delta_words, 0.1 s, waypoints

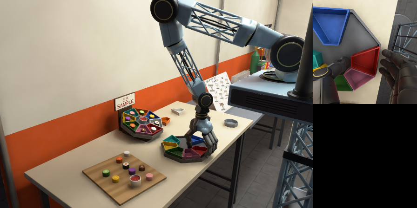R 236 679 1181, 2 100 -2, 79 -3 -61, 91, tips 0 -58 176, 30 56 178, 0 56 178, -30 57 178. Camera 717, 0 34 94, 100 -1 0

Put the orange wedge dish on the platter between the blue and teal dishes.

R up 1 cw 1 close 1t500501500i500499500m500499500r500499500
